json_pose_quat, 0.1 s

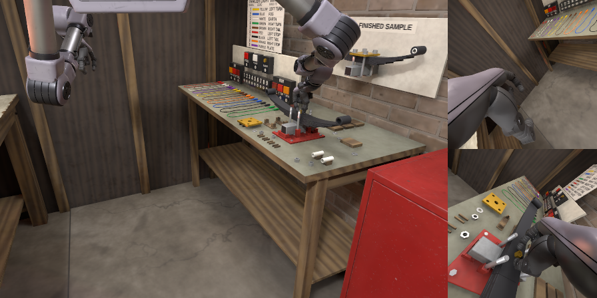R 396 -560 976, 10 -13 -99, 96 29 5, 8, tips 15 29 124, 22 62 125, 5 43 70, -11 41 63, -27 37 56. L 441 299 1143, 0 0 -100, -100 1 0, 38, tips 15 -10 115, 24 -82 117, 5 -43 74, -11 -40 66, -27 -38 59. Base. Camera -801 -149 1353, 91 -6 -41, -7 -100 -1
{"right": {"position": [0.396, -0.560, 0.976], "rotation": [0.077, 0.595, 0.800, -0.023], "gripper": 0.008, "thumb": [0.015, 0.029, 0.124], "index": [0.022, 0.062, 0.125], "middle": [0.005, 0.043, 0.070], "ring": [-0.011, 0.041, 0.063], "little": [-0.027, 0.037, 0.056]}, "left": {"position": [0.441, 0.299, 1.143], "rotation": [0.000, -0.705, 0.710, 0.000], "gripper": 0.038, "thumb": [0.015, -0.010, 0.115], "index": [0.024, -0.082, 0.117], "middle": [0.005, -0.043, 0.074], "ring": [-0.011, -0.040, 0.066], "little": [-0.027, -0.038, 0.059]}, "base": [0.000, 0.000, 0.000]}

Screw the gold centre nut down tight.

{"right": {"position": [0.396, -0.560, 0.975], "rotation": [0.076, 0.465, 0.882, -0.011], "gripper": 0.000, "thumb": [0.018, 0.054, 0.114], "index": [0.020, 0.037, 0.114], "middle": [0.005, 0.044, 0.070], "ring": [-0.011, 0.040, 0.062], "little": [-0.027, 0.038, 0.056]}, "left": {"position": [0.441, 0.300, 1.143], "thumb": [0.016, -0.010, 0.115]}}
